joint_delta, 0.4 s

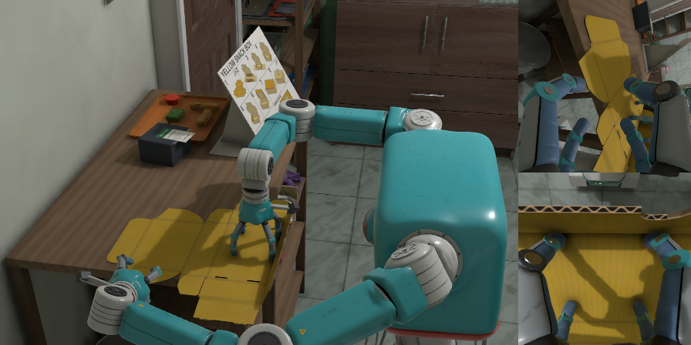R joints 95 24 -68 92 91 -95 41, 418 10 15, 1 0 -100, 69 73 0, 110, tips 0 -61 123, 62 0 123, 0 62 123, -61 0 123. L joints 64 54 -40 59 -48 73 -49, 619 250 67, 16 -90 -41, 47 -30 83, 60, tips 0 37 123, 37 0 123, 0 -37 123, -36 0 123. Torso joints 319. Base. Camera 121 1248 953, 20 -84 -51, -98 -22 -2

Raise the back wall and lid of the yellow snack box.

R487574474653397527570499t500501500i501500500m500500500r500500500 L487484496548490449522499t500499500i500500500m500500500r500500500 B500500500
